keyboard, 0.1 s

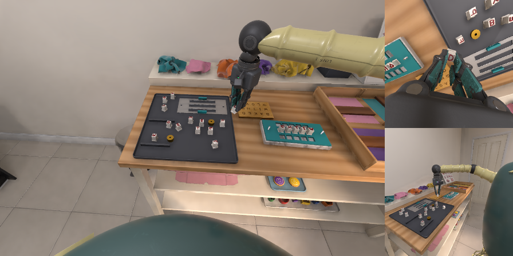R 173 405 507, 0 100 0, -67 0 74, 15. Camera 1353, 0 73 68, 100 0 0

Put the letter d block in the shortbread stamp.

> d26 f1 s2 q8 x6
